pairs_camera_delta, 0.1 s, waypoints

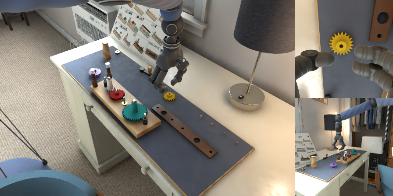R 84 -47 1006, 0 75 66, -80 39 -45, 29, tips 0 -27 159, 15 25 160, -15 25 160. Base. Camera 701, -1 -75 -66

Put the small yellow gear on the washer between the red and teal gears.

position x=+12 y=-1 z=+1 rotation rx=+0.2 ry=+0.4 rz=-0.4 grip=+1 thumb thumb_x=+0 thumb_y=+0 thumb_z=+0 index index_x=+0 index_y=+0 index_z=+0 middle middle_x=+0 middle_y=+0 middle_z=+0 | base forward=+0 left=+0 turn_left=+0.0
